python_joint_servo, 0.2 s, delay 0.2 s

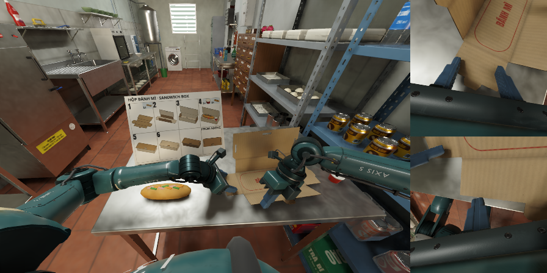R joints 82 46 -93 112 -80 76 34, 365 -121 868, -22 26 -94, 45 -83 -33, 0. L joints 49 36 -72 115 -136 54 20, 442 -3 837, 40 -58 -71, -83 -56 0, 62. Torso joints 355. Base. Camera 111 19 1297, 78 17 -60, 21 -98 0
right.servo_j([1.433, 0.808, -1.627, 1.956, -1.392, 1.323, 0.587])
right.gripper.move(0.000)
left.servo_j([0.855, 0.631, -1.251, 2.007, -2.380, 0.934, 0.348])
left.gripper.move(0.062)
torso.move(0.355)
base.move(0.000, 0.000, 0.000)

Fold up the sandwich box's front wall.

right.servo_j([1.394, 0.831, -1.648, 1.986, -1.440, 1.291, 0.590])
left.servo_j([0.849, 0.613, -1.274, 1.965, -2.374, 0.939, 0.330])
torso.move(0.353)
